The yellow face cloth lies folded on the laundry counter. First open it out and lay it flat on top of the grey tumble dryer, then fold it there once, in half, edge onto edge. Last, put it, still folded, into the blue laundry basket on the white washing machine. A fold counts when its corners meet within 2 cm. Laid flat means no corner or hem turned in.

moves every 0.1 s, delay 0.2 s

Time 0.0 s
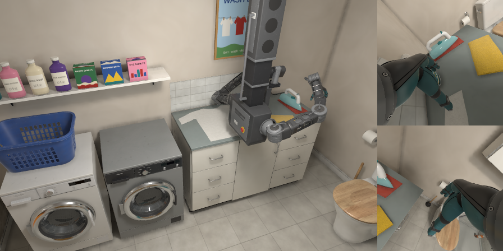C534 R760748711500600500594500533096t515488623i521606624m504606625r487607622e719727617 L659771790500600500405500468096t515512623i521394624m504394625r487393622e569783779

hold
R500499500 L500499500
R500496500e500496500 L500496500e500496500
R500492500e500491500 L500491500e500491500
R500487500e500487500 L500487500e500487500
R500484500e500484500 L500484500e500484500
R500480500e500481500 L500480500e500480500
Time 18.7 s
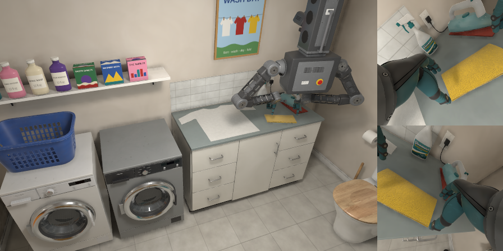C534 R736795735500600502508498600080t515499624i521594625m504595625r488595622e825738692 L684795739500600502492502400080t515501625i521406626m504405625r488405622e598737679

R501526501 L501527500
R501530501 L501531501e506505502
R501530501 L501530501e506505503
R501526501 L501526501
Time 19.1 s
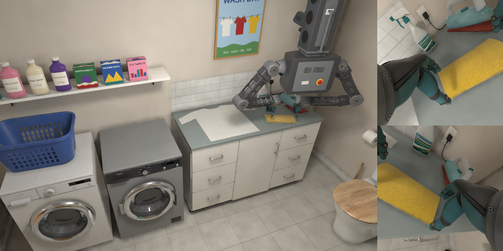C534 R736806735500600502508498600080t515499624i521594625m504595625r488595622e823739691 L684806740500600501492501400081t515501625i521406626m504405625r488405622e600738679

R501521500 L501521500
R501515500 L500515500
R500510500 L500510500
R500507500 L501507500
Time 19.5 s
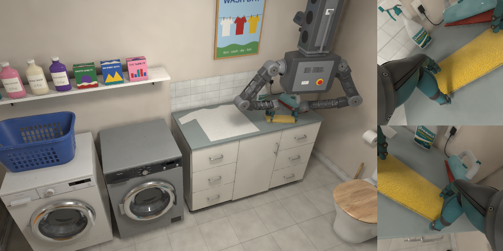C534 R737814736500600502508498600080t515499624i521594625m504595625r488595622e822740691 L685814740500600501492501400081t515501625i521406626m504405625r488405622e602740679

R500504500 L500505500
R500502500
hold
Li500499499
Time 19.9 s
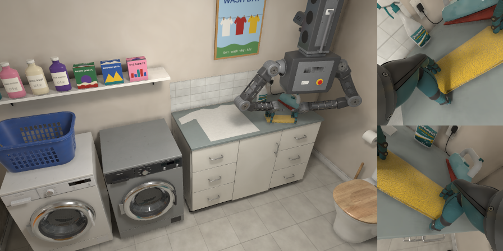C534 R737817736500600502508498600080t515499624i521594625m504595625r488595622e821741691 L685817740500600502492502400080t515501625i521406626m504405625r488405622e603741679

Ri500501500
R500501500
R500503500 Li501499500
R500504500
R500503500499501500500 Li501499500
Rm500501501
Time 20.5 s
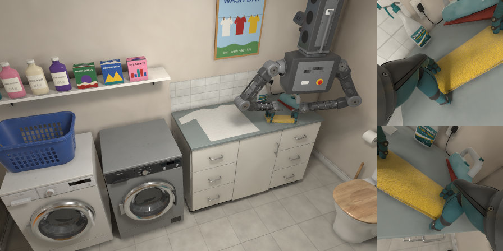C534 R737817736500600502508498600080t515499624i521594625m504595625r488595622e821741691 L685817740500600502492502400081t515501625i521406625m504405625r488405622e603741679

R501502500499500500500
Ri501501500
hold
R501501500 L500500500i500499501m500499501
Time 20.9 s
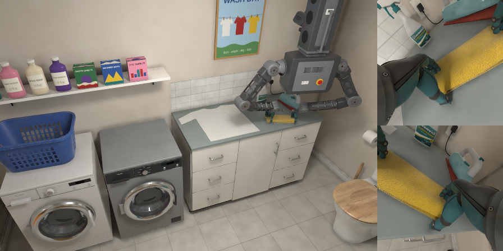C534 R737817736500600502508498600080t515499624i521594625m504595625r488595622e821741691 L685817740500600502492502400081t515501625i521405625m504405625r488405622e603741679

R501499500t500502500i500499500m500500501r500494500 Li500501501m500500501r500504500
R501499501t500507501i500496501m500498500 L500500501t500496500i500505500m500502500r500507500
R500500503t500505500i500495500m500496500r500496500 L500500502i500503500m500504500r500505500
R500501503m500496499e500500505 L500501503i500503500m500504500r500502500
R501501503i500500499m500500499r500498500 L500501503t500497500i500505500m500505500r500502500
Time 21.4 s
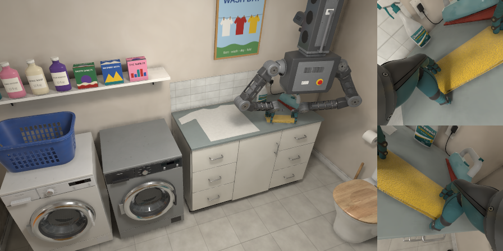C534 R737817736500600502508498600076t515502625i521593626m504593626r488590622e821741691 L685816740500600502492502400077t515499625i521407626m504407625r488409621e603741679

R501501503500500500500t500507500i500496500m500498500r500496500 L500501503t500497500i500504500m500505500
R501501503t500505500i500494500m500495500r500495500 L500501503i500504500m500505500r500505500
R500500503 L500501503t500497500i500505500m500505500
R500500503t500504500i500494500m500495500r500495500 L500501503t500497500m500505500r500505500
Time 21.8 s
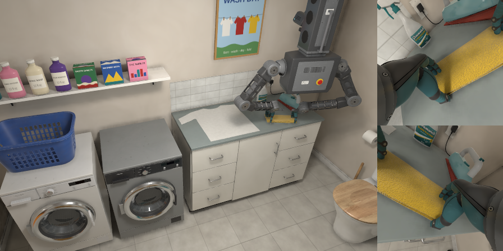C534 R737817737500600502508498600067t515507624i521589625m504590625r488587622e821741692 L685816742500600502492502400069t515495625i521412625m504411625r488412621e603741680

R500501503i500495500m500495500 L500501503500500500500t500497500i500504500m500505500
R500501503t500504500i500494500m500495500r500495500 L500501502t500492500i500505500m500505500r500505500
R500500502t500504500i500495500m500495500 L500501502t500497500i500505500m500505500
R500500502500500500500t500504500i500495500m500495500r500495500 L500501503t500491500i500505500m500505500r500505500
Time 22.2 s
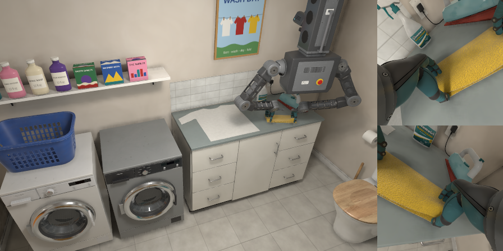C534 R737817739500600502508498600058t515511624i521584625m504584625r488583622e821741693 L685816743500600502492502400062t515493625i521416625m504416625r488417621e603741680

R501501503t500504500i500495500m500495500 L500501503t500497500i500505500m500505500r500504500
R501501503t500504500i500495500m500495500r500495500 L500501502500500500500t500496500i500505500m500505500r500505500
R500501502500500500500t500504500i500495500m500496500r500496500 L500501502t500496500i500505500m500505500r500504500
R500501502t500504500i500495500m500496500r500495500 L500501502i500505500m500505500r500505500
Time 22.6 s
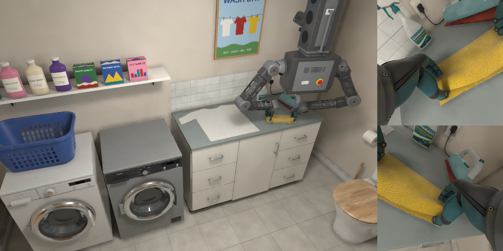C534 R737817740500600502508498600047t515516624i521578625m504578625r488577622e821741693 L685816745500600502492502400048t515485625i521422625m504422625r488423622e604742681

R500501503t500504500i500495500m500496500 L500501503500500500500t500496500i500505500m500505500r500504500
R501501503500500500500t500504500m500496500r500495500 L500501503t499495500i500505500m500505500r500505500
R500501502t500504500i500496500m500496500 L500501502t499495500i500505500m500505500r500504500
R500501502501500500500t500505500i500496500m500496501r500495500 L500501502500500500500t500494500i500505500m500505500r500505500
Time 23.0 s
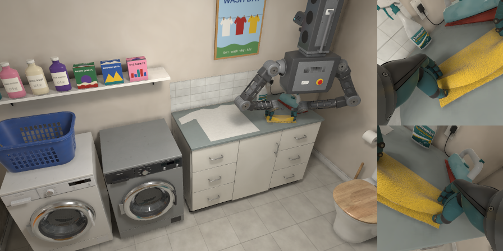C534 R737817741500600503508497600039t515519625i521574625m504574625r488572622e821741694 L685816746500600503492503400041t516482625i521426625m504427625r488428622e604742681

R500501503i500496500m500496500r500496500 L500501502501500500500t500494500i500506500m500505500
R500501503t500506499i500496500m500496500r500495500 L500501503t500494500i500506500m500505500r500505500
R500501503t500506500i500496500m500495500r500496500 L500501502t500494500i500506500m500505500
R500501503501500500500i500496500r500495500 L500501502t500495499i500503500m500501500r500506500
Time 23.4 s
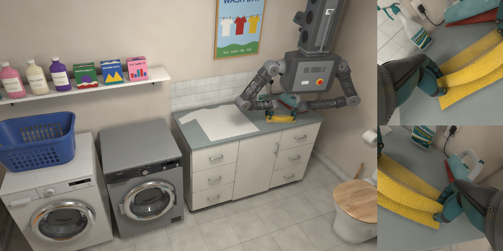C534 R737817743500600504508496600029t515524625i521568625m504568625r488567622e821741694 L685816747501600504492504400027t515475625i521433626m504433625r488433622e604742682

R500501503t500504500i500496500m500496500 L500501502501500500500t501490497i500506498m500503499r500506500
R500501502502500500500t500505500i500496500m500495500r500495500 L500501502502500500500t501485495i500509497m500505498
R500500502502500500500t500505499i500496500 L500501503502500500500t501487496r500503500
R500501502502500500500t500505500i500496501m500496501r500495500 L501501502502500500500
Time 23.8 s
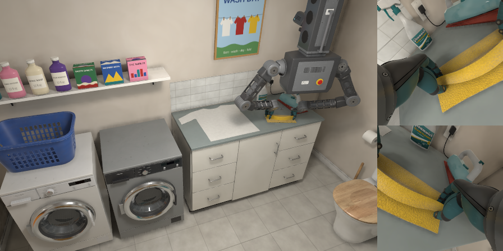C534 R737817744500600505508495600020t515528625i521564625m504564625r488562622e820741694 L685816748501600505492505400017t515469624i521437625m504436625r488439622e605742682

R500501503502500500500t499505500i500496500m500495500r500495500 L501500503502500500500
R500501503502500500500i500495500m500495500r500495500 L500500502502500500500i499504499
Rt500505500i500494500m500494500r500495500 L500500502t500493498r500502500
R500501501501500500500t500507499r500495500
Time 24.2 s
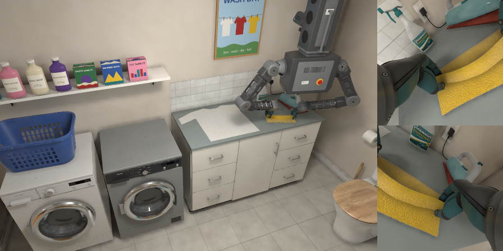C534 R737817745501600508509492599010t515533625i521559626m504559626r488556622e820741694 L686816749501600508492508401006t516462622i521441624m504440623r488441622e605742682

Rt500508499i500494500m500494500r500495500 Li500505499m500501500
R500499500t500504499i500493499m500493499r500495500 L500498501t501493498
R500492500i500492498m500493499 L500492501r500502499
R500485500t500510497i500494498m500496498 L500484500t501492497i500506498m500502500e493496503
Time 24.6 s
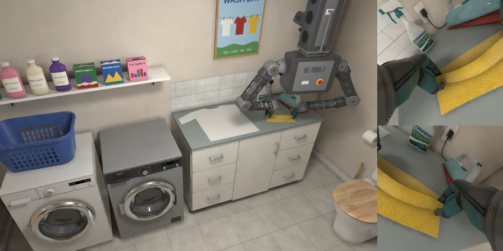C534 R737817746501600509508491599005t515534626i521554627m504554627r488550622e820741694 L686816750501600509492509401006t515461622i521441624m504441624r488442622e605743682

R500480500t501517495i499493497m500497497 L499480500
R500478500t501522493i498491496m500496496e506496503 L500478500r500502500
R500480500t501522493i498490496 L500480500
R500483500 L500484500
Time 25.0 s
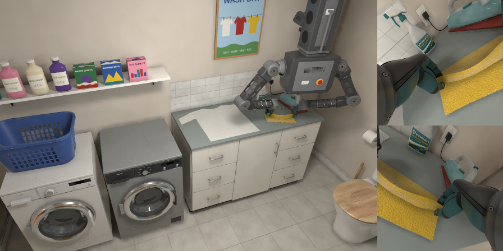C534 R737810746500600509509491599003t515534625i521552626m504552626r488547622e822740694 L685810750501600509492509401005t516461622i521442624m504442624r488443622e603741682

R500490500i500489496m501494498 L500491500
hold
hold
L500500500
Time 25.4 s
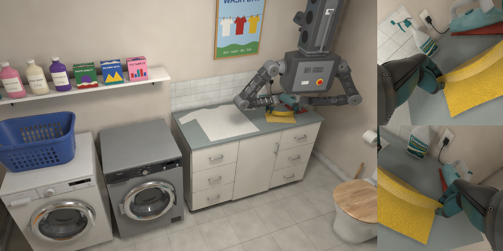C534 R738804745500600509508491599002t515536625i521552626m504553626r488547622e823739695 L685804750501600509492509401005t516461622i521442624m504442624r487443622e602740682

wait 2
R499495505501499500500 L499495504501500500500
R498489511 L497489508502499500500
R497479519502498499500 L495480515503497500500
R495471526503497499500 L494472520503496500500
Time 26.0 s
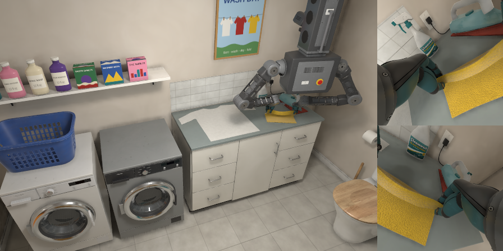C534 R737802748501599510508490599002t515536625i522552626m504553626r488547622e823739696 L685802751500599510492510401005t516461622i521442624m504442624r487443622e601740683

R495466531504496500500e501499519 L493466525503496499500e496497512
R494463533504496500500e501498522 L492463526504496500500e496497514
R494460532503495500500 L493461524503496500500e498498514
R494458529502495500500 L493459521502495500500t501492498e500500514
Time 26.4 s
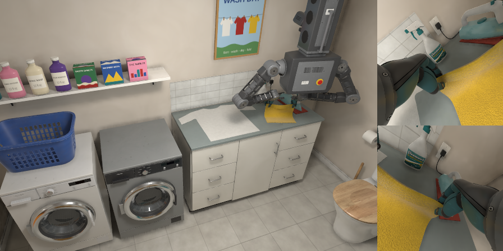C534 R735789760500599515502485599002t515536625i522552626m504553626r488547622e823739703 L682788761500599515498515401005t516461622i521442624m504442624r487443622e600739687

R495456527501496500500 L494457519502495500500
R494455524501496500500 L494456516501496500500
R494457521500496500500 L494457514500496500500t501492497i499507498r500502499
R495461519500496500500 L495460513500496500500m500502499
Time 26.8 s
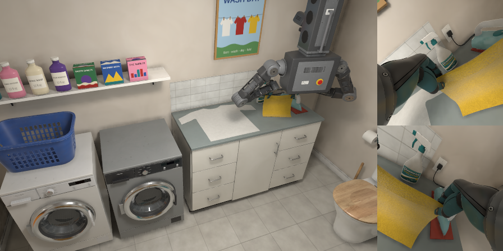C534 R733773770499599517497483598002t516536625i522552626m504553626r488547622e823739709 L680773768500598518504518402004t515461623i521441625m504442624r487443622e600739691

R497470514 L497470510500497501500e506502517
R498480509500498500500 L498480506500498501500i500507498
R498490505 L498490503m500502500
hold
